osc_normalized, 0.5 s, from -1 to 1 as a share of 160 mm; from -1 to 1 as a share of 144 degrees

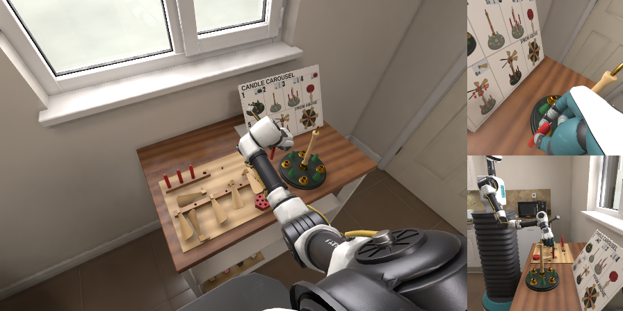R 519 -457 929, 26 -1 -96, 6 -100 2, 1, tips 15 36 124, 16 59 125, 7 45 62, -10 43 56, -22 42 51. Base. Head -28 49. Camera 60 -41 1560, 58 -31 -75, -47 -88 0

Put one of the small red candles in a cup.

[-0.136, -0.362, -0.139, -0.002, 0.002, -0.110, 1.00, 0.011, -0.005, -0.001, 0.000, 0.000, 0.000, 0.000, 0.000, 0.000, 0.000, 0.000, 0.000, 0.000, 0.000, 0.000, 0.000, 0.000, 0.000, 0.000, 0.000]
